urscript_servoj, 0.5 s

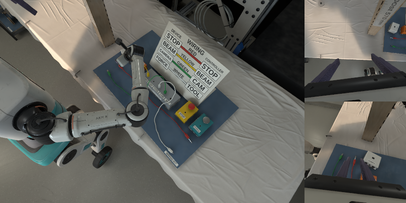R joints 77 46 -84 87 -70 58 -50, 537 -115 134, 10 61 -78, 99 -16 0, 38. L joints 116 72 -79 116 -79 106 -134, 408 336 365, 29 0 -96, 0 -100 0, 128. Torso joints 307. Base. Camera 153 -604 976, 30 20 -93, 56 -83 0
servoj([1.3426, 0.8114, -1.4704, 1.5214, -1.2302, 1.0160, -0.8666]) # right
rq_move(180) # right
servoj([2.0268, 1.2480, -1.3832, 2.0173, -1.3737, 1.8510, -2.3394]) # left
rq_move(0) # left
set_torso([0.307])
set_base([0.000, 0.000, 0.0000])

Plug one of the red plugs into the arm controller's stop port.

servoj([1.0718, 0.8750, -1.4107, 1.5291, -1.1532, 0.7080, -1.0194]) # right
servoj([2.0260, 1.2489, -1.3836, 2.0176, -1.3745, 1.8507, -2.3401]) # left
